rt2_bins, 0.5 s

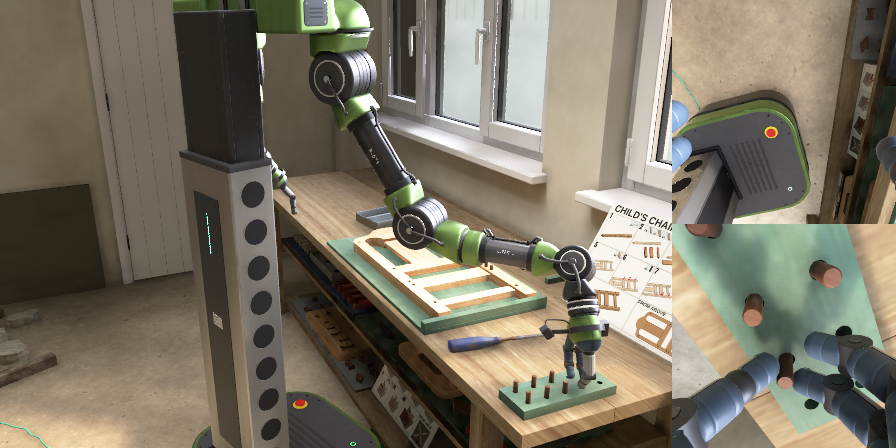R 236 -776 36, 9 3 -100, 62 78 8, 10, tips 0 -12 146, 12 20 147, -12 11 146. L 276 400 115, -1 1 -100, 94 -35 -1, 111, tips 0 65 146, 12 -63 147, -12 -63 147. Base. Camera -853 -1361 774, 59 74 -32, 78 -63 -3

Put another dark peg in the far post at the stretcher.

0 128 128 128 128 128 128 255 128 131 128 128 128 128 128 124 127 128 128 128 128 128 128 31 128 128 128 128 128 128 128 128 128 128 128 128
